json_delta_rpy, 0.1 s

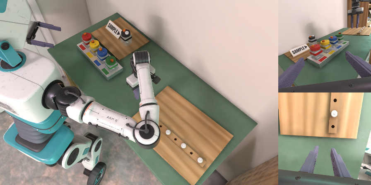R 313 -407 99, 0 0 -100, -91 42 0, 38. L 444 202 119, 33 -92 -21, -94 -33 0, 128. Base. Camera -199 -640 996, 48 23 -84, 43 -90 0

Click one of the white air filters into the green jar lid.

{"right": {"position": {"x": -12.1, "y": -18.2, "z": -4.1}, "grip": 0.28}}
